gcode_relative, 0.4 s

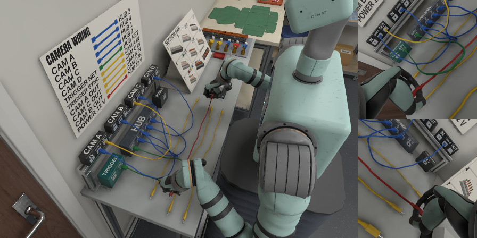R 294 -325 45, -15 0 -99, 99 -2 -15, 0, tips 14 30 89, 16 47 91, 6 38 53. L 290 203 44, -15 1 -99, -99 1 15, 0, tips 15 -30 89, 16 -47 91, 6 -38 53. Base. Camera 130 573 829, 24 -65 -72, -93 -35 0

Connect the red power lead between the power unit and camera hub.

T1 G91 G1 X-36.3 Y1.6 Z4.4 A0.2 B15.3 C3.5 S0.0
T2 G91 G1 X-36.7 Y-2.7 Z5.1 A0.2 B15.3 C-2.3 S0.3
